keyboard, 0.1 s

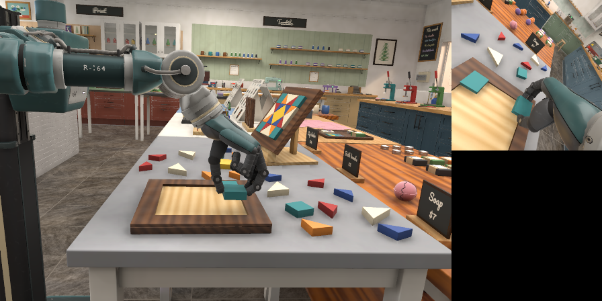R 26 194 564, 0 100 0, 99 0 11, 37, tips 15 20 124, 24 72 125, 6 72 126, -10 42 56, -22 42 51. Base. Camera 261, 1 22 98, 100 -5 0

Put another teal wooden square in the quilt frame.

> f8 w1 x14
